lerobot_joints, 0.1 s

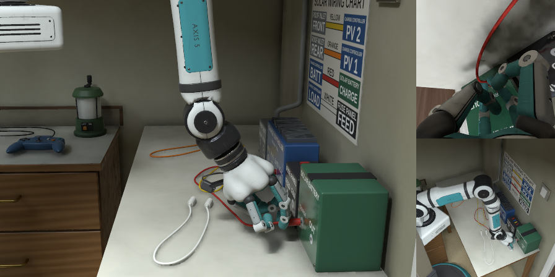R joints 46 67 107 -24 -29 4, 486 -363 44, 51 -24 -82, 74 -35 57, 16, tips 0 28 100, 26 -8 108, 9 5 145, -9 5 145, -25 -8 109. Torso joints 880. Base. Camera -28 -1052 456, 45 85 -28, 89 -46 0
{"j1.pos": 45.5, "j2.pos": 67.0, "j3.pos": 106.8, "j4.pos": -24.2, "j5.pos": -28.9, "j6.pos": 4.5, "grip.pos": 10, "thumb_x.pos": 0.0, "thumb_y.pos": 28.0, "thumb_z.pos": 100.4, "index_x.pos": 25.6, "index_y.pos": -8.1, "index_z.pos": 108.0, "middle_x.pos": 8.8, "middle_y.pos": 5.2, "middle_z.pos": 144.8, "ring_x.pos": -8.8, "ring_y.pos": 5.4, "ring_z.pos": 145.5, "little_x.pos": -25.4, "little_y.pos": -8.5, "little_z.pos": 108.7, "t1.pos": 880.0, "forward.pos": 0.0, "left.pos": 0.0, "turn_left.pos": 0.0}

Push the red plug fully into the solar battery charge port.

{"j1.pos": 44.9, "j2.pos": 66.7, "j3.pos": 104.9, "j4.pos": -25.0, "j5.pos": -27.1, "j6.pos": 6.1, "grip.pos": 9, "thumb_x.pos": 0.0, "thumb_y.pos": 28.0, "thumb_z.pos": 100.3, "index_x.pos": 25.7, "index_y.pos": -8.1, "index_z.pos": 107.9, "middle_x.pos": 2.1, "middle_y.pos": 8.7, "middle_z.pos": 144.3, "ring_x.pos": -2.3, "ring_y.pos": 10.5, "ring_z.pos": 145.4, "little_x.pos": -24.7, "little_y.pos": -8.2, "little_z.pos": 108.7, "t1.pos": 880.0, "forward.pos": -0.1, "left.pos": 0.0, "turn_left.pos": 0.0}
